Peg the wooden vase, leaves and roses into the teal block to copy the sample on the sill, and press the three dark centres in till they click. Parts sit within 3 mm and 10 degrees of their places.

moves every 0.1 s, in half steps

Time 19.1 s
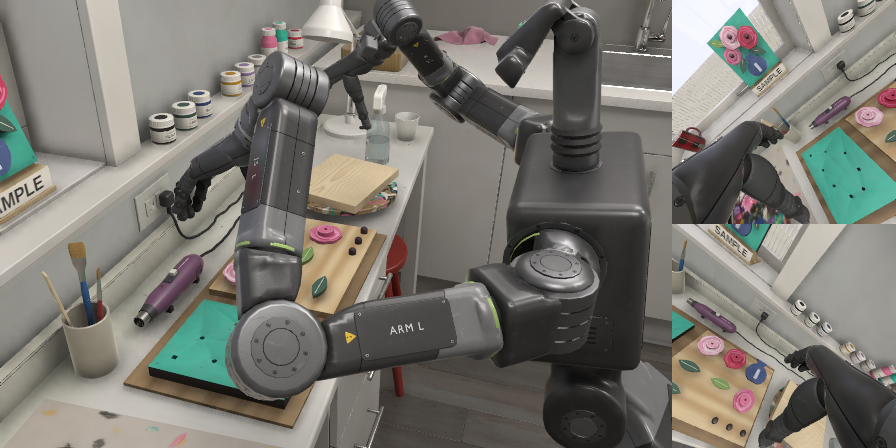C530 R504611544500600500406500535096t515488623i521606624m504606625r487607622l472604602e569610581 L465609447500600500594500465096t515512623i521394624m504394625r487393622l472396602e486611378

R502498499 L502498499
B499495500
B495484500
B490469500
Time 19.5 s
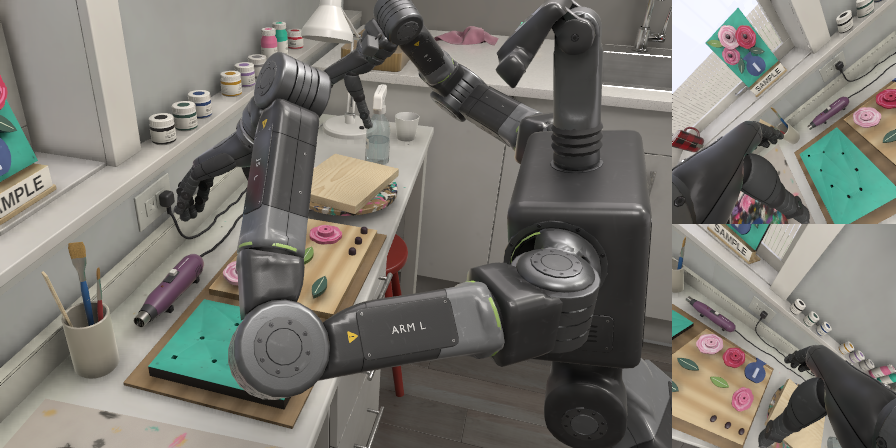C530 R504611545501600501406500535096t515488623i521606624m504606625r487607622l472604602e570610583 L466609448501600500594499465096t515512623i521394624m504394625r487393622l472396602e488611380

B486456500
B484448500
B484447500
B486454500
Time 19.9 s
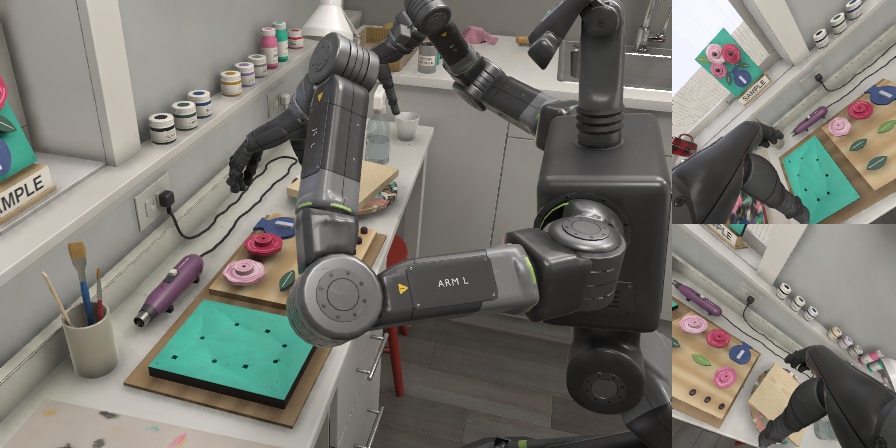C530 R521611566500600500407500536096t515488623i521606624m504606625r487607622l472604602e584611600 L483608469500600499593500464096t515512623i521394624m504394625r487393622l472396602e501611397

B489465501
B494481501
hold
hold
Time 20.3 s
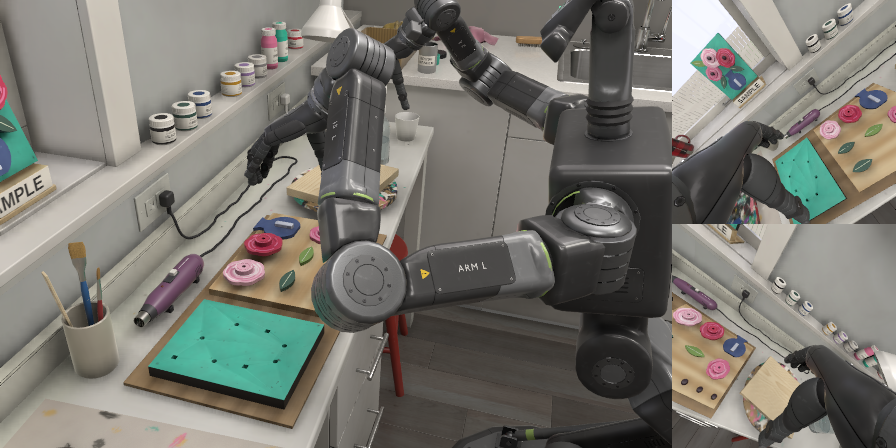C530 R524611570500600500406500535096t515488623i521606624m504606625r487607622l472604602e589610608 L486609473500600500594500465096t515512623i521394624m504394625r487393622l472396602e508611404

hold
hold
hold
hold
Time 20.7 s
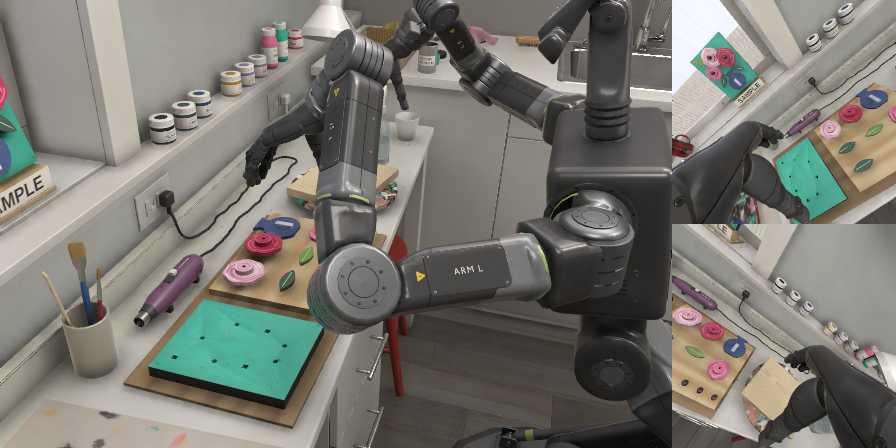C530 R524611571500600500406500535096t515488623i521606624m504606625r487607622l472604602e589610608 L486609473500600500594500465096t515512623i521394624m504394625r487393622l472396602e507611404

hold
hold
hold
Li499500500m500507500r500502500
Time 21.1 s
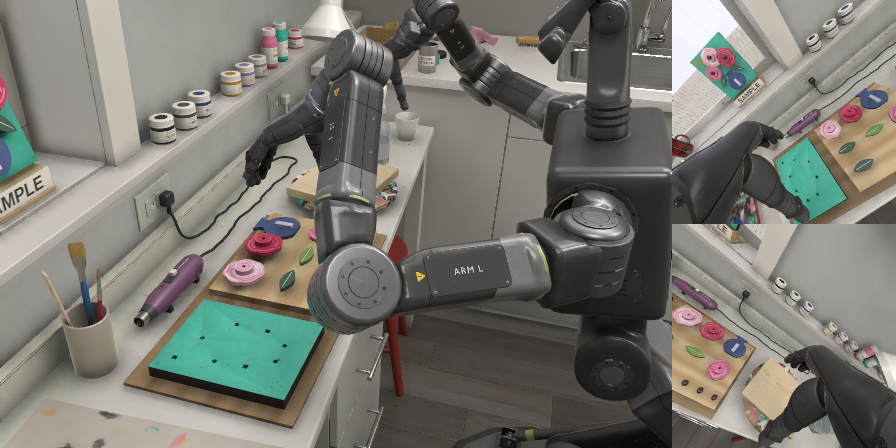C530 R524611570500600500406500535096t515488623i521606624m504606625r487607622l472604602e589611608 L486609473500600500594500465096t515512623i521394624m504394625r487393622l472396602e507611405

Li497500500m500533494r500520501l501508504
Li495500500m501555473r501551487l503537506
Li495500500m502550457r502562457l507561486
Lm502527461r502541448l506553460
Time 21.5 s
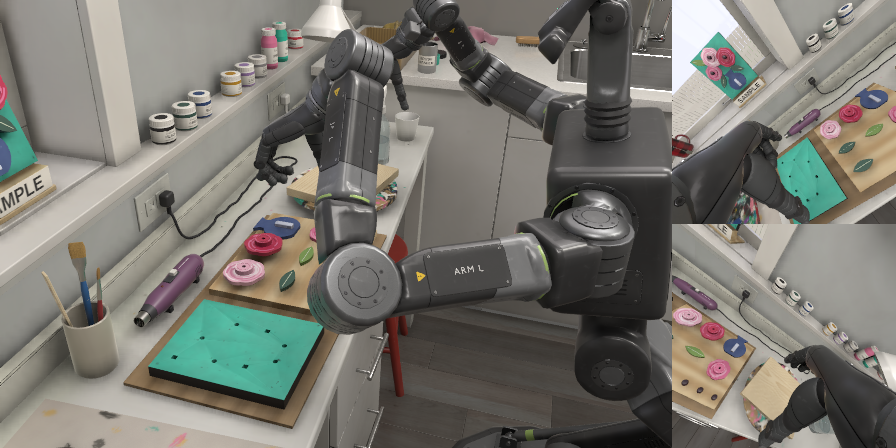C530 R524611570500600500406500535096t515488623i521606624m504606625r487607622l472604602e589610608 L486609473500600500594500465073t515512623i516395624m505453591r489456593l477449599e507611405

Lr502514463l504526456
Lm500503492r501501487l500503474
Lm500500495l500500492
Lm500500496r500500496l501500495
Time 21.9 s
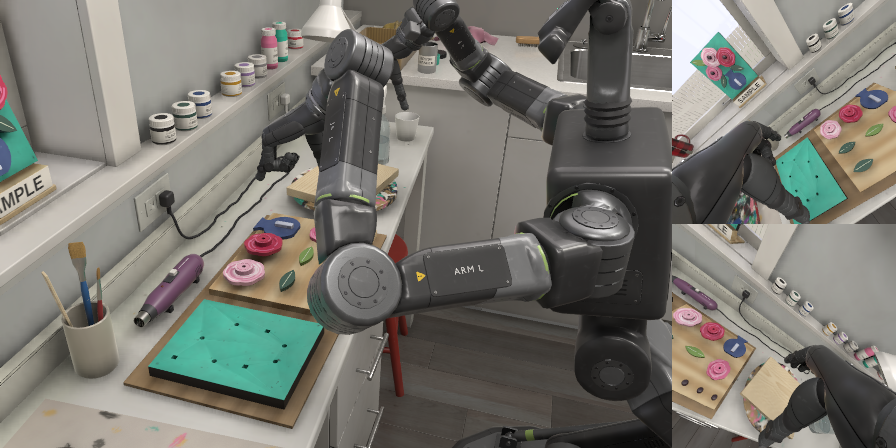C530 R524611570500600500406500535096t515488623i521606624m504606625r487607622l472604602e589610608 L486609473500600500594500465072t515512623i515395624m506457577r490460570l478461563e507611405

Ll501500496
Lr500500498l500499497
Lr500500499
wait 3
R514502511500504500500e522494509 L501508515t500495502i500511502e499494503
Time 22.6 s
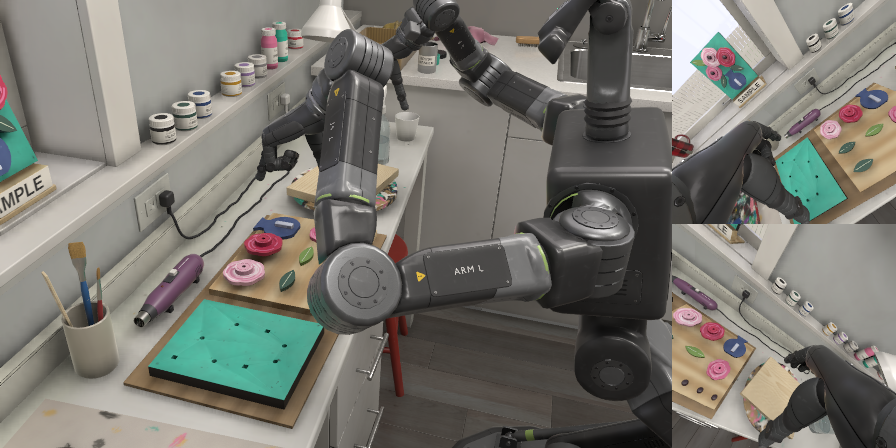C530 R524611570500600500406500535096t515488623i521606624m504606625r487607622l472604602e589610608 L486609473500600500594500465072t515512623i515395624m506457574r490460566l479461559e507611405

R527508525500508500500e547488520 L497518532t500489502i500517500e500488504
R542514542500514500500e573486528 L496532553t500489501i500516496e498480510
R554520554500518500500e593486529 L495544569t500489500i500512489e497472517
R564526565500520500500e605496526 L492552581501498502500t500491495i501510484e493474528
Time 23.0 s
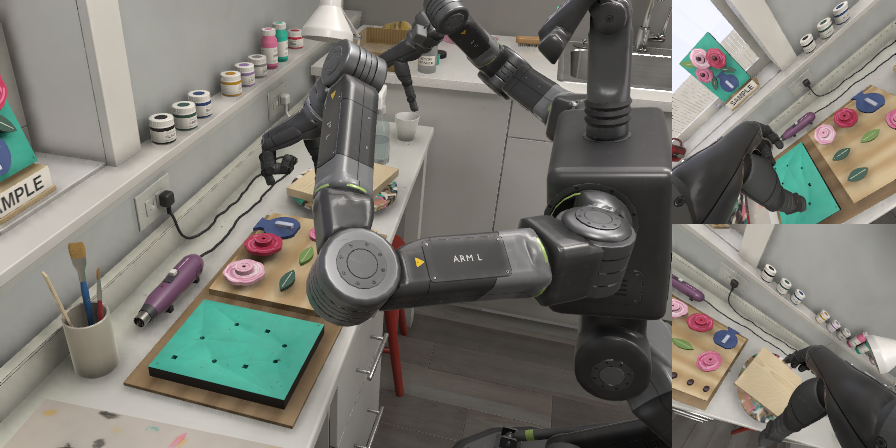C530 R532614578501600501410500544096t515488623i521606624m504606625r487607622l472604602e603608613 L485616483500600499594499465049t515500625i515415620m506457574r490460566l479461559e507607407

R569528571500522500500e609508520 L489556589t500490489i500503492e488490550
R570532573500524500500 L488560592t500488483i500503493e485512567
R570530573500524500500 L490560591501498502500t501489495i501505498m500500499e487522575
R572528572500524500500 L490560591t499502501i500502497m500499500e489526576
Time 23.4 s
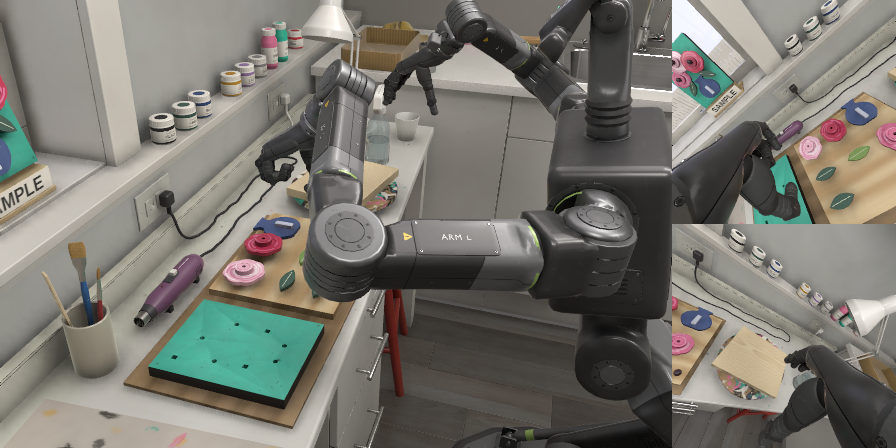C530 R544620592500600500417500556096t515488623i521606624m504606625r487607622l472604602e626610616 L483627500500600499594500466032t516486611i516421609m506457574r490460566l479461559e504607420

R571528571500524500500 L490558591504498503500t500500496i500499499m500500501e494526576
R567528568500522500500 L489560589t500500493m500500501e498526576
R563524563500520500500 L487560590
R553520550500518500500 L487558590502498504500
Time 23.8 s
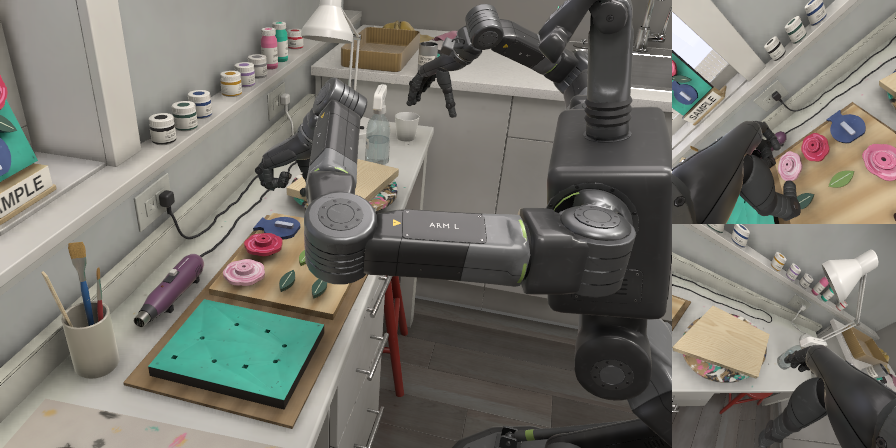C530 R560628609500600500429500571096t515488623i521606624m504606625r487607622l472604602e647611612 L480641522499600500594501467031t516485607i516422607m506456575r490460566l479461559e504612436

R539514537502514499500 L487560590
R524508524502508499500 L489562589
R512502512500504500500 L488562587
R506500504 L490566587
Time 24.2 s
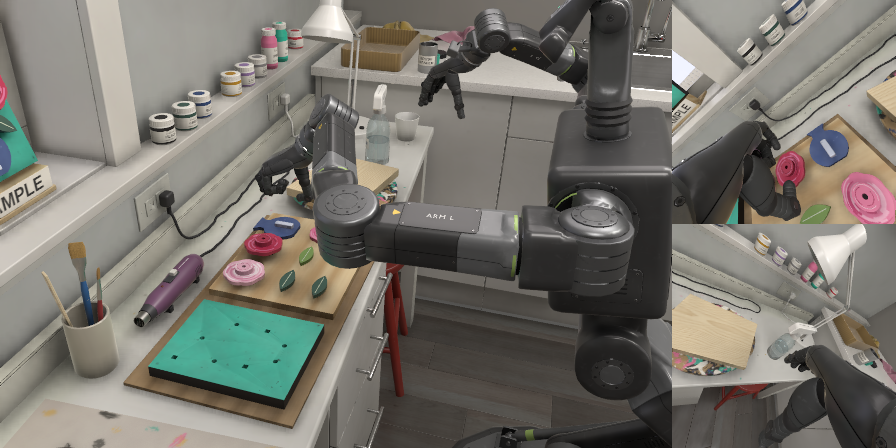C530 R566630615500600500434500575096t515488623i521606624m504606625r487607622l472604602e655610610 L477654542498600500595502468031t516485607i516421607m506456575r490460566l479461559e507618454

L492566577502498504500e532514578
L495564560e529504562
L495558540e523512544
L498544519e516520524
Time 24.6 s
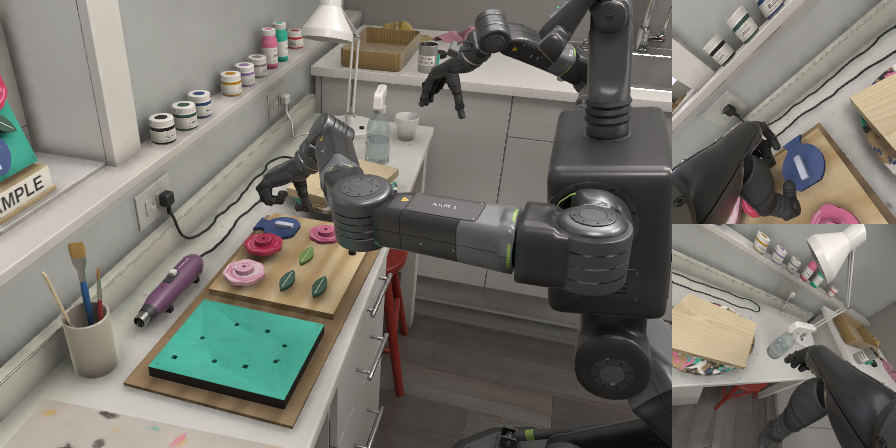C530 R567630616500600500435500576096t515488623i521606624m504606625r487607622l472604602e655610610 L475667554497600500595503468031t516485607i516421607m506456575r490460566l479461559e513621468

L500530504e507516510
L499514498
L501506497
hold
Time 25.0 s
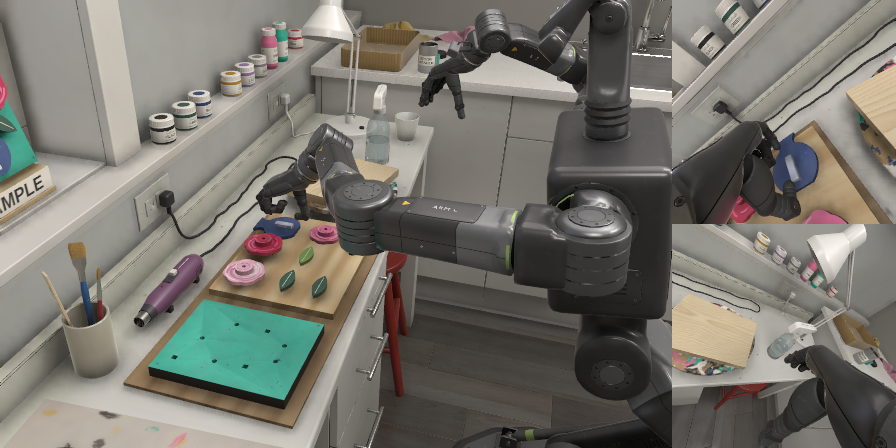C530 R567630615500600500434500576096t515488623i521606624m504606625r487607622l472604602e655611610 L475673556497600501595503469031t516485607i516421607m506456575r490460566l479461559e514623469

hold
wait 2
R503494496 L503494496
hold
hold
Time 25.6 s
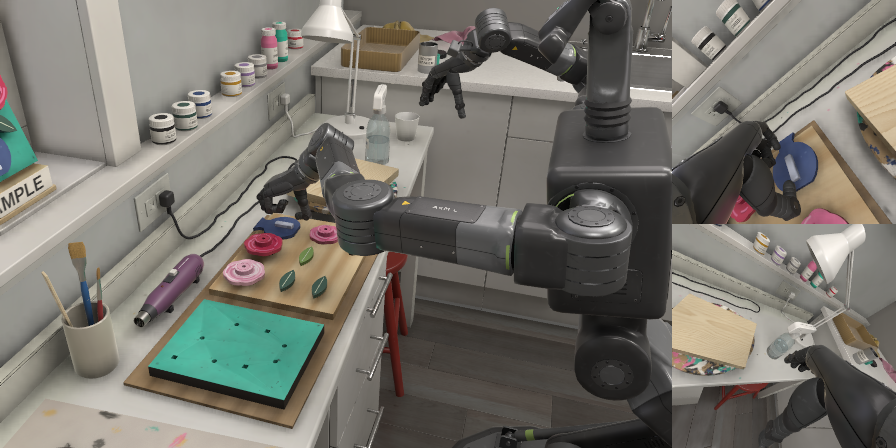C530 R567630615500600500435500576096t515488623i521606624m504606625r487607622l472604602e655611610 L475673556497600501595503469031t516485607i516421607m506456575r490460566l479461559e514623468

hold
L498504496
L496512497
L498514496
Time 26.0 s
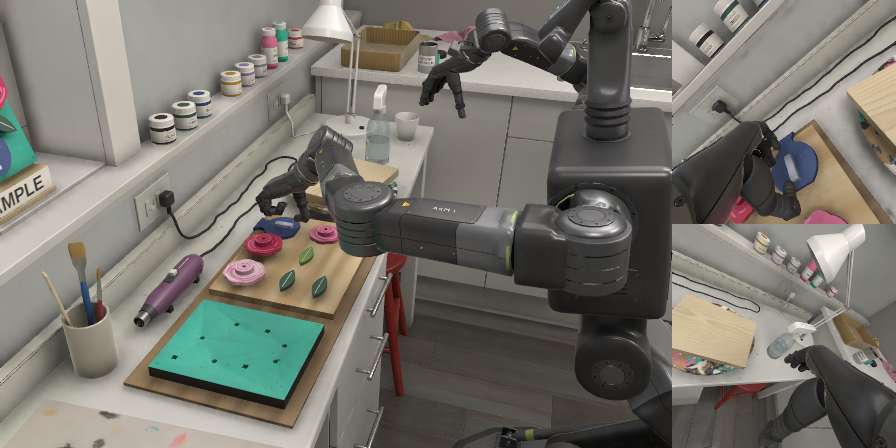C530 R567630615500600500435500576096t515488623i521606624m504606625r487607622l472604602e655611610 L474674556497600501595504469031t516485607i516421607m506456575r490460566l479461559e514623468

L501514497
L501514497
L501514497
L501512497
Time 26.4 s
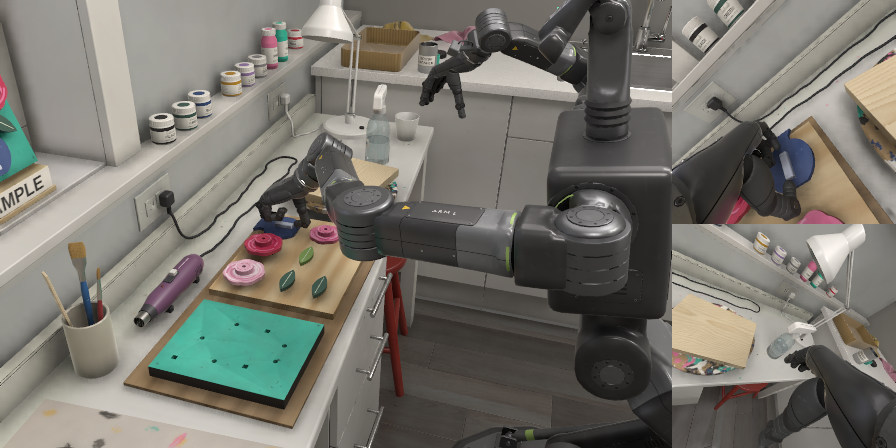C530 R567630615500600500435500576096t515488623i521606624m504606625r487607622l472604602e655611610 L475678556497600501595503469031t516485607i516421607m506456575r490460566l479461559e514625469

L501510497
hold
L502500499
hold
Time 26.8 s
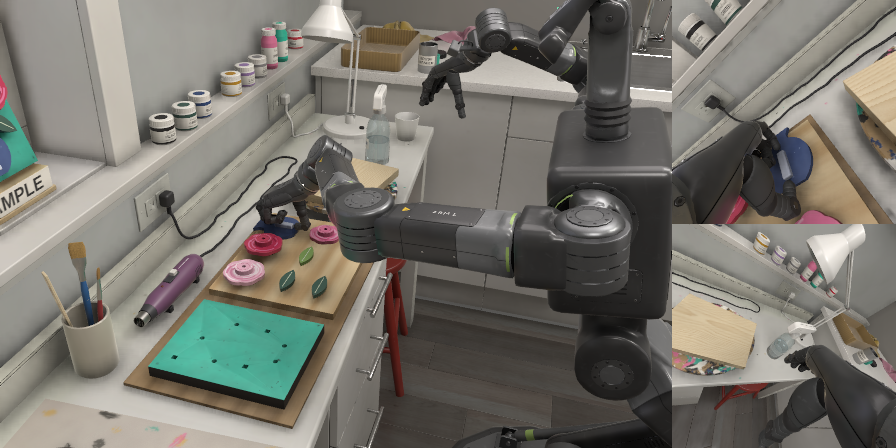C530 R567630615500600500435500576096t515488623i521606624m504606625r487607622l472604602e655611610 L475679556497600501595504469031t516485607i516421607m506456575r490460566l479461559e515626469

L501498497
Lt500497499i500503500
Lt501495499i501505500
hold
Lt501496500i501505500
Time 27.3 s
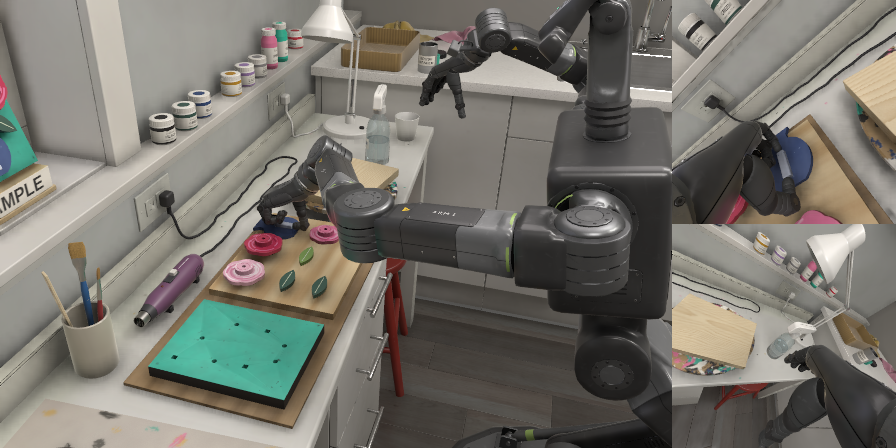C530 R567630615500600500435500576096t515488623i521606624m504606625r487607622l472604602e655611610 L474679556497600501595503469024t517480606i517426608m506456575r490460566l479461559e515626469

Lt500501500i500501500
L502498499t499498500i500503499m500500498r500499499l500500499
Lt500494499i501507498m500500497r500500497l500500497
Lt500491498i501509497m500500497l501500497
Lm500500497r500500497
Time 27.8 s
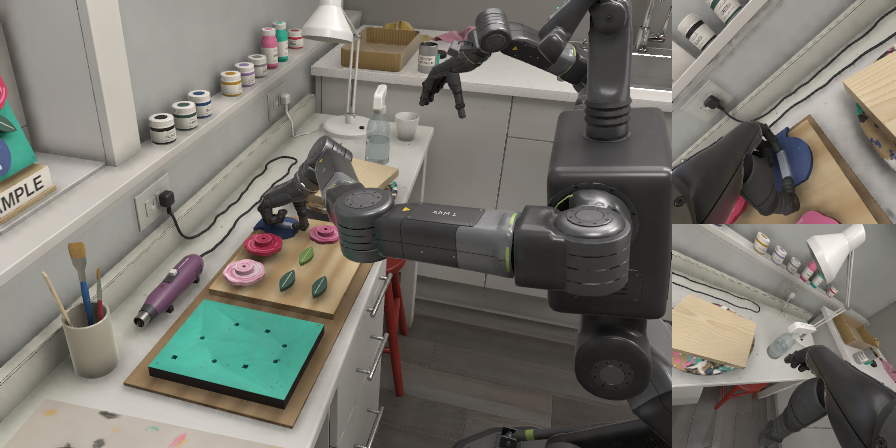C530 R567630615500600500435500576096t515488623i521606624m504606625r487607622l472604602e655611610 L475679556497600501595503469023t516480606i517427607m506456571r490460563l479461557e515626469

Lt501490497i501509497m500500497r500500497l501499498
Lt501490498m500500497r500500497l501500498
Lm500500497r500500497l500500498
L501496497m500500497r500500497l500500498
L501492497
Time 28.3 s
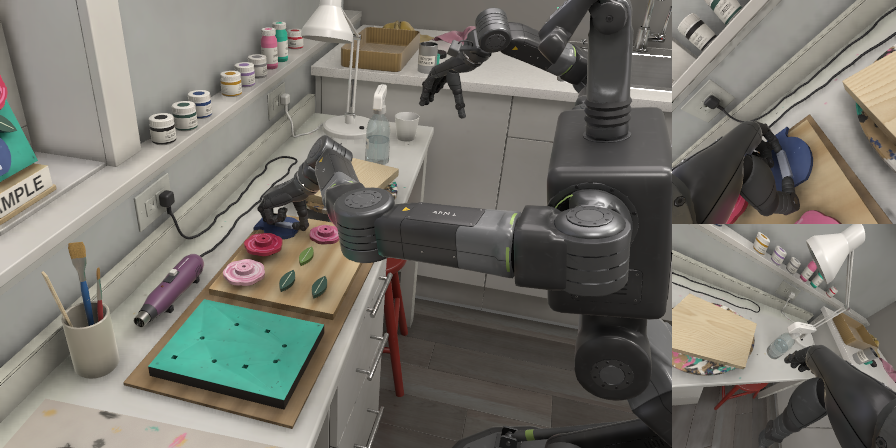C530 R567630615500600500435500576096t515488623i521606624m504606625r487607622l472604602e655611610 L475679556497600501595503469023t516480607i517427607m506456568r491460560l479460554e515626469

L501482497m500500497r500499498l500499498
L502464495
L502448490
L502438471m500499498r499499499l500499499
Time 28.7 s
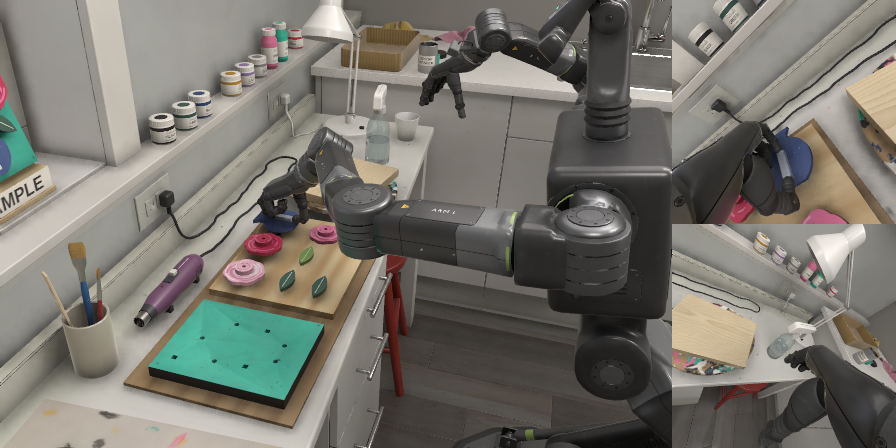C530 R567630615500600500435500576096t515488623i521606624m504606625r487607622l472604602e655611610 L475673555496600501595504469023t516480607i517427607m506456564r491459557l479459552e514624468

L504442447e473470448
L504458419e465478421
L506478400t501490497r500498499e466492403
R500498496 L507492388e470500395
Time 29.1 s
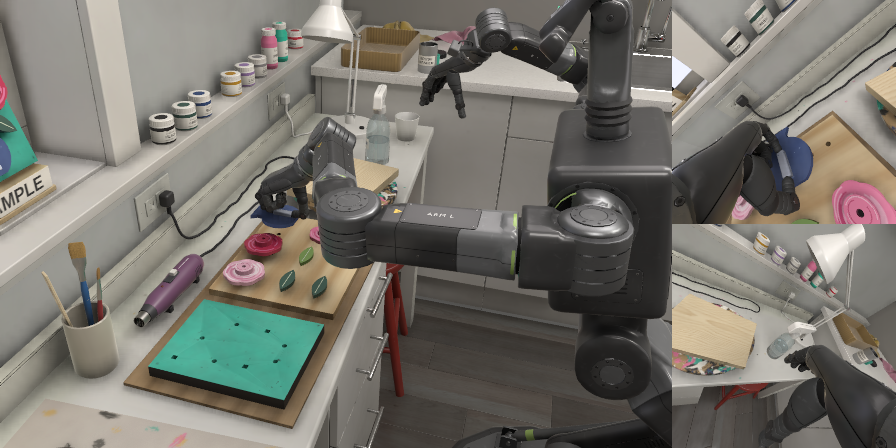C530 R567630615500600500434500576096t515488623i521606624m504606625r487607622l472604602e655610610 L475664540496600501595504469023t516480607i517427607m506455563r490458556l478458551e507620452

L506496387501500497500e478502393
L507498388498500496500e487502393
L507498388e495502396
L509498387e502502393
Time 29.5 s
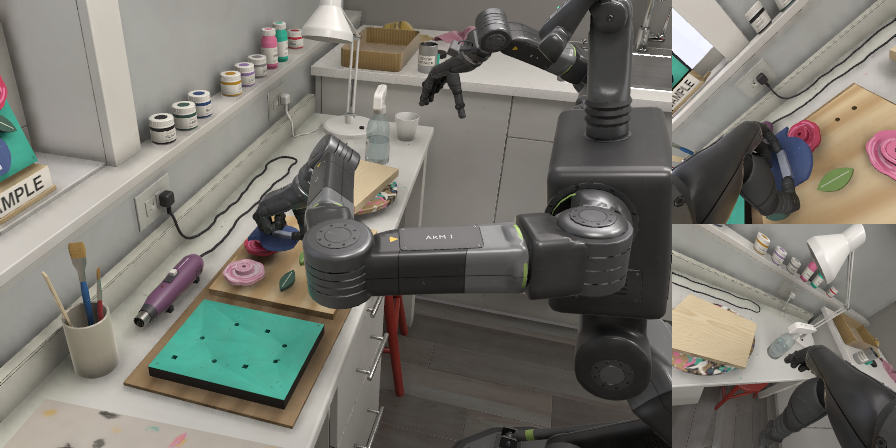C530 R567630615500600500434500576096t515488623i521606624m504606625r487607622l472604602e655610610 L477664520497600501595503469023t517480607i517427607m506455563r490457556l478458551e504620429

L509500387e509502392
L506502387e517500390
L505500389e525498393
L507498388500500496500e533496396
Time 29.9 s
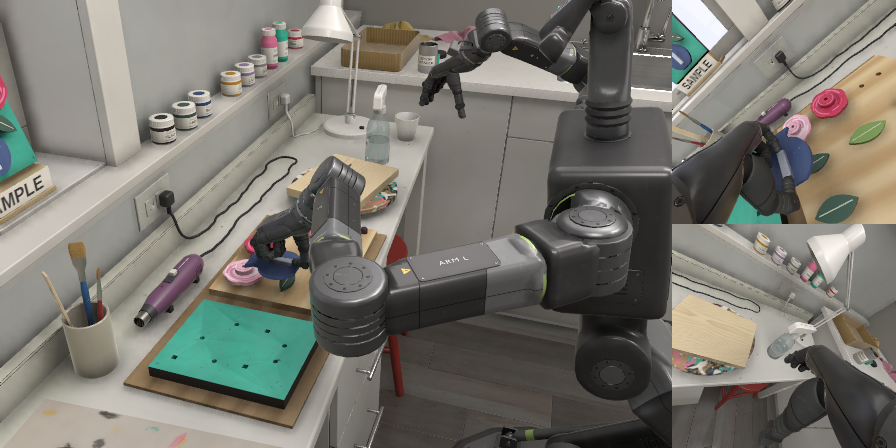C530 R567630615500600500434500576096t515488623i521606624m504606625r487607622l472604602e655610610 L478664497497600501595503469023t517480607i517427607m506455563r490457556l478458551e507620406

L509498387e541496399
L507498388499500498500e549494397
L508500390e556492403
L506504391
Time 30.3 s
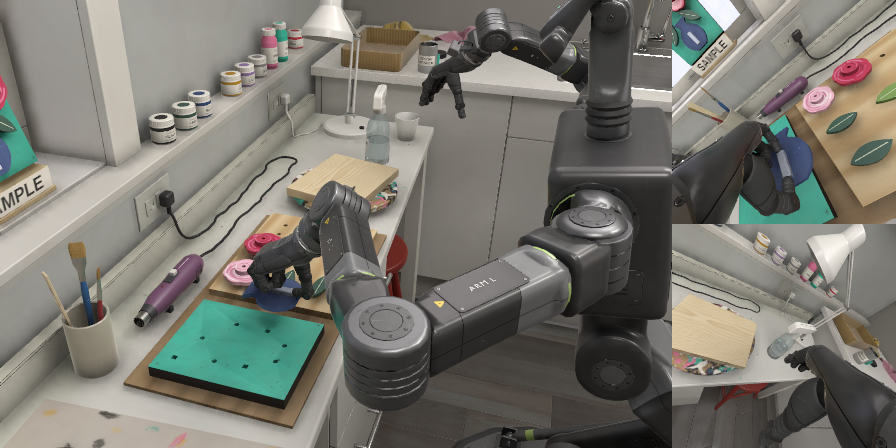C530 R567630615500600500435500576096t515488623i521606624m504606625r487607622l472604602e655610610 L480664471498600501595502469023t517480607i517427607m506455563r490457556l478458551e517619384

L507510397
L505522418
L503532445499500498500
L501534473
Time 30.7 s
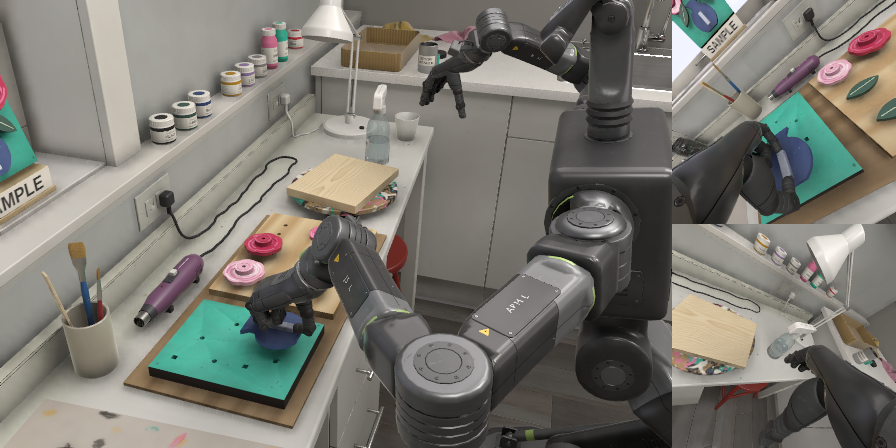C530 R567630615500600500435500576096t515488623i521606624m504606625r487607622l472604602e655610610 L481668454499600501595501469023t517480607i517427607m506455563r490457556l478458551e529619370

L500528491
L500514500
L500504500
hold
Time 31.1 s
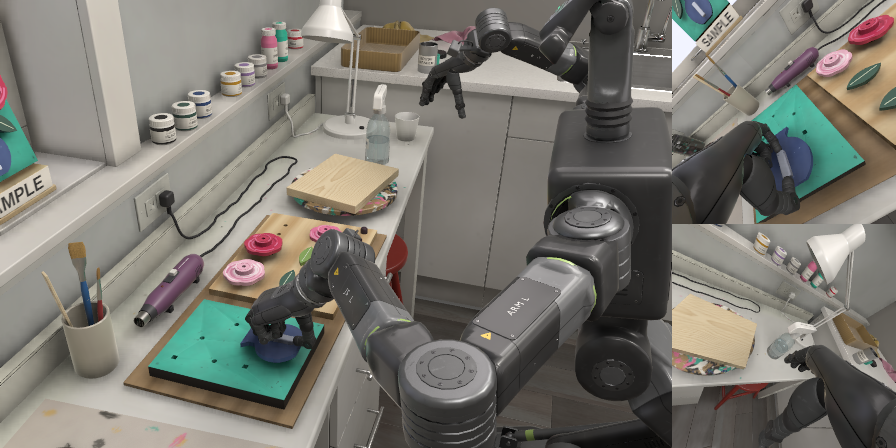C530 R567630615500600500435500576096t515488623i521606624m504606625r487607622l472604602e655610610 L481673452499600500595501469023t517480607i517427607m506455563r490457556l478458551e530620369

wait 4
L500500500
hold
hold
hold
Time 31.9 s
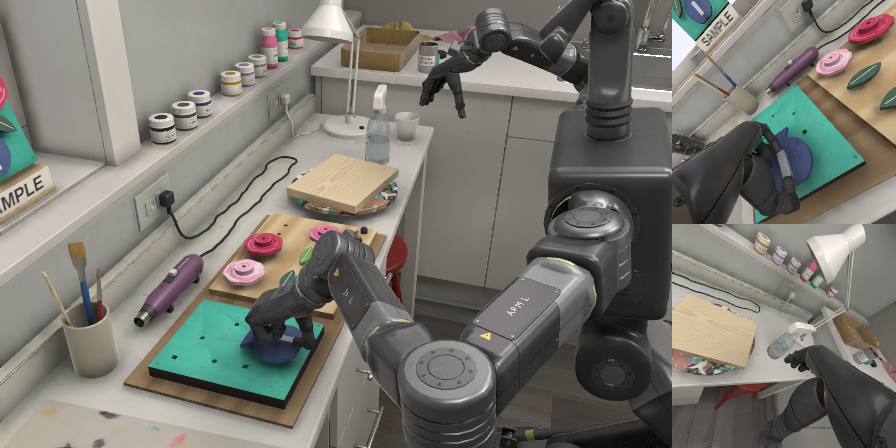C530 R567630615500600500435500576096t515488623i521606624m504606625r487607622l472604602e655610610 L480673452499600500595501469023t517480607i517427607m506455563r490457556l478458551e530620369

L500500500501500502500i501508498
L499502498
L501504497503500501500
L501504497
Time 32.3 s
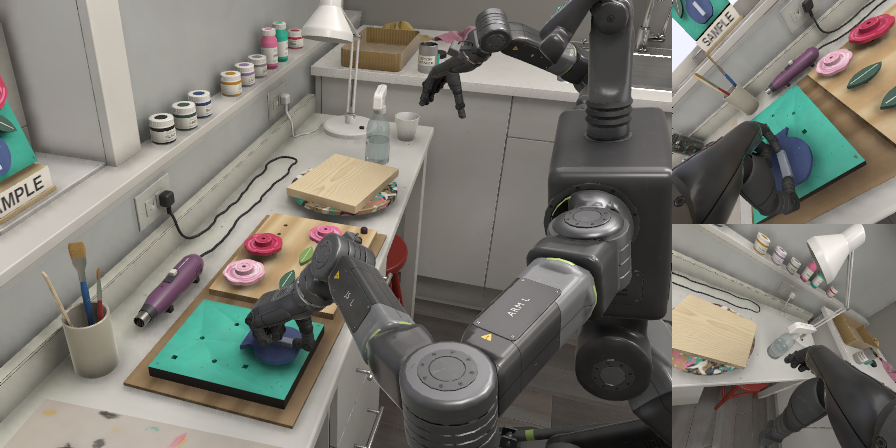C530 R567630615500600500435500576096t515488623i521606624m504606625r487607622l472604602e655610610 L480674452499600501595502469023t517479607i517427607m506455563r490457556l478458551e530620369

hold
L500502500
L500504500
L502504499
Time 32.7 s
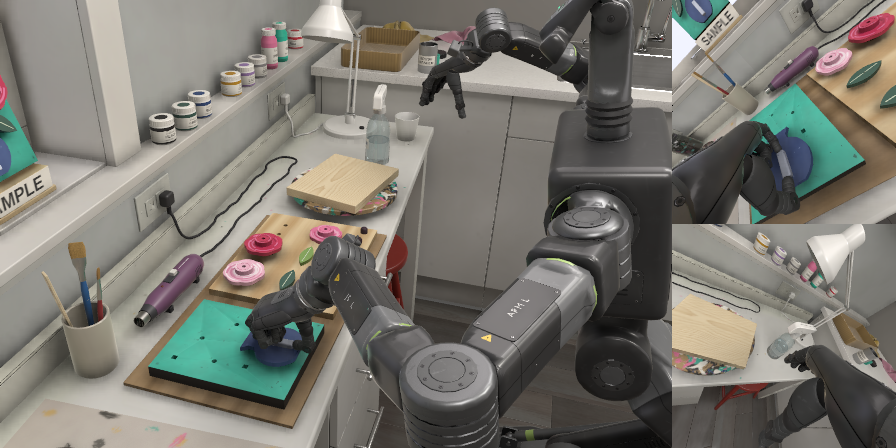C530 R567630615500600500435500576096t515488623i521606624m504606625r487607622l472604602e655610610 L480675452499600501595502469023t517479607i517427607m506455563r490457556l478458551e530621369

L501504497
L501508497
L500510500
hold
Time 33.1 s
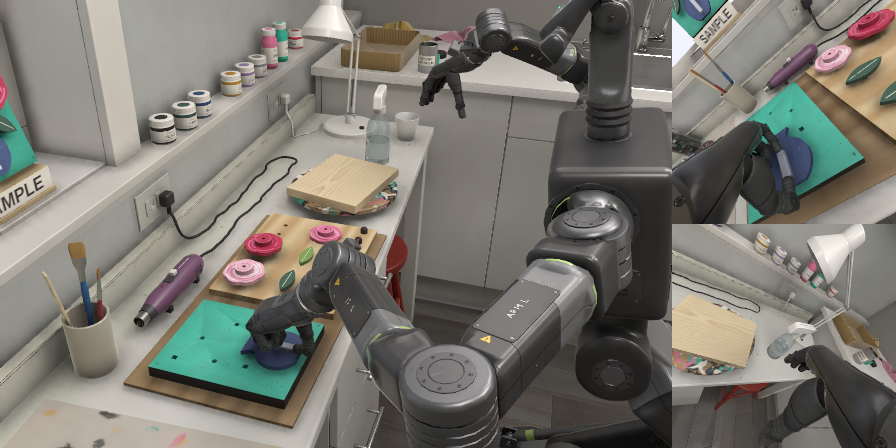C530 R567630615500600500435500576096t515488623i521606624m504606625r487607622l472604602e655610610 L480677452499600501595502469023t517479607i517427607m506455563r490457556l478458551e530621369

hold
hold
L501500497t501493498i501506499
L501502497t500498500i500502500
Lt500501500i500499500
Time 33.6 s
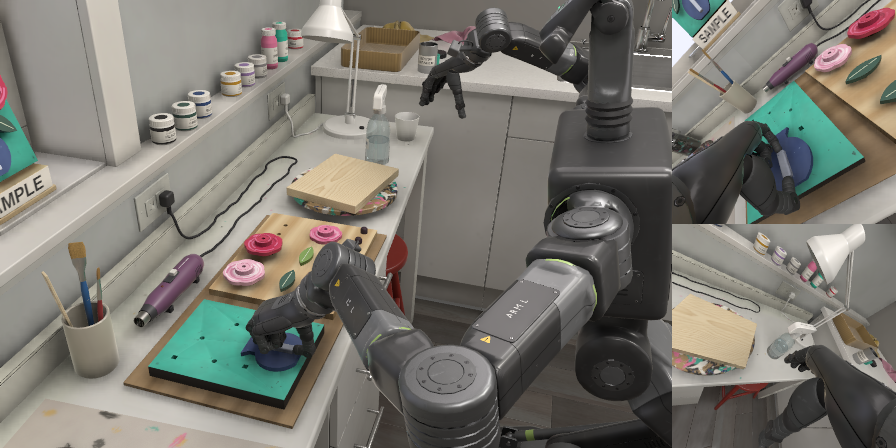C530 R567630615500600500435500576096t515488623i521606624m504606625r487607622l472604602e655610610 L480677452499600501595502469024t517480607i516427608m506455563r490457556l478458551e530621369

L500500500t500502500
Lt499502500i500498500
Lt499503500i500498500
L500494500t499504501i499496501m500501502r500501502l500501501
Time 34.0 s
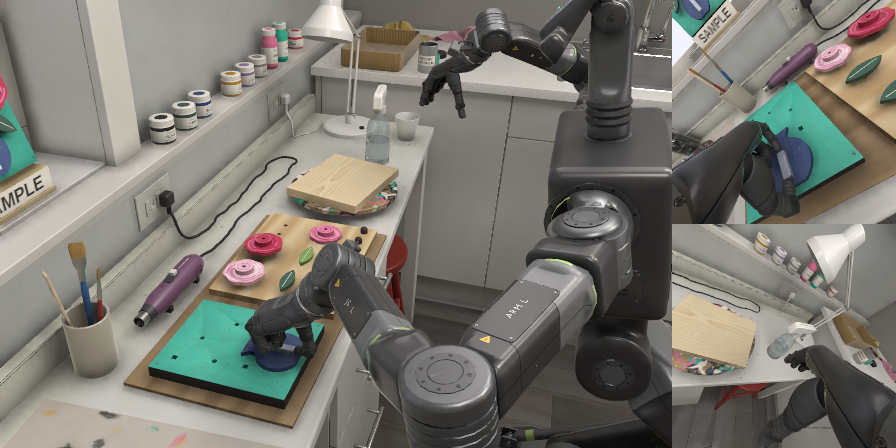C530 R567630615500600500435500576096t515488623i521606624m504606625r487607622l472604602e655610610 L480677452499600501595502469028t516483607i516424608m506455563r490457556l478458551e530621369

L502488499m500501506r500502504
L502474499m500502507r500501503l500502505
L501462502i500499500m500501507r500501506l500501504
L501448517m500500505r500501505
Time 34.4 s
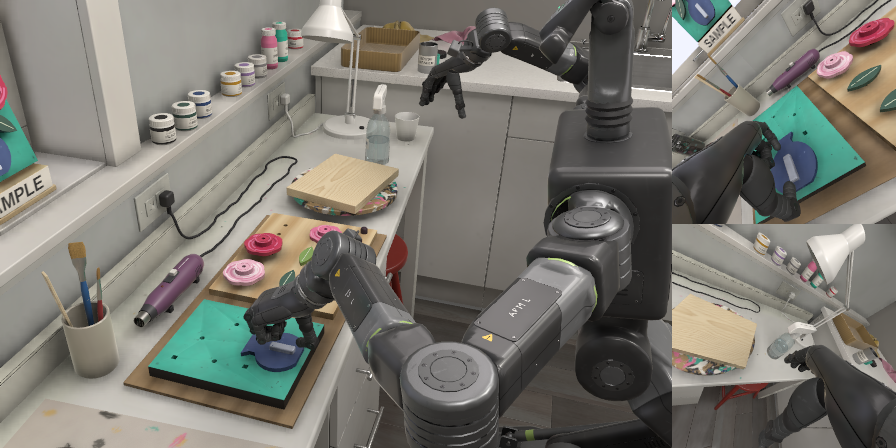C530 R567630615500600500435500576096t515488623i521606624m504606625r487607622l472604602e655610610 L480671453499600502595502469031t516485608i516421609m506457571r490459562l478460556e530620369

L505446539m500499504r500501505l501500502e469484528
L506456570r500500502
L508472591r500500502l501500502
L509488604499500503500l500500502
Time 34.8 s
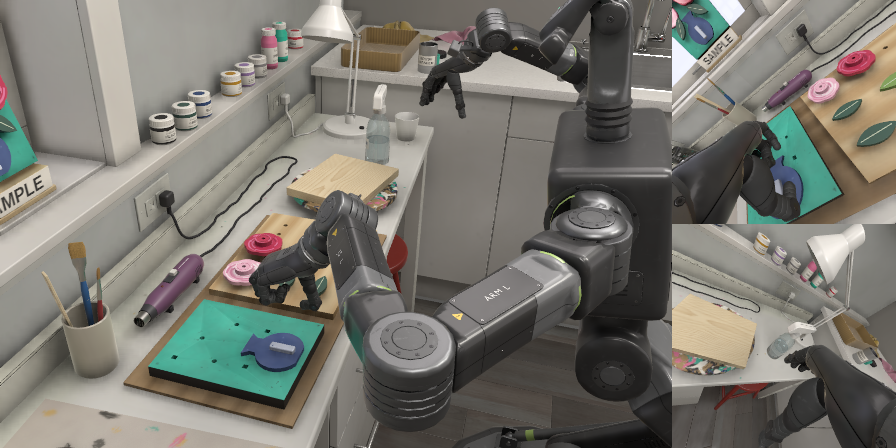C530 R567630615500600500435500576096t515488623i521606624m504606625r487607622l472604602e655611610 L482663469499600501595502469032t516485608i516421609m506456574r490460566l479461558e521619379

L511496608
L514500609l500500501e445504603
L513498607501500502500l500500501e453500606
L510498606e462502606
